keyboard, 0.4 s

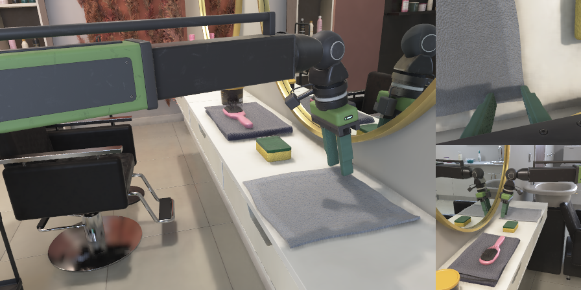R 254 333 716, 20 98 5, -25 0 97, 43. Camera 358, -2 36 93, 100 5 0

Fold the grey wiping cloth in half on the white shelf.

> f7
